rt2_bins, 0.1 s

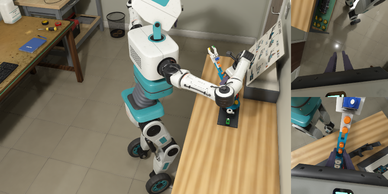R 384 -254 1013, -11 40 -91, 97 25 0, 25. L 398 419 1063, 0 0 -100, -99 16 0, 23. Base. Camera -533 -1307 2110, 27 69 -67, 92 -40 -4

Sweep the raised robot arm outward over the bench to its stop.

0 124 126 128 128 128 141 255 128 128 128 128 128 128 210 128 128 128
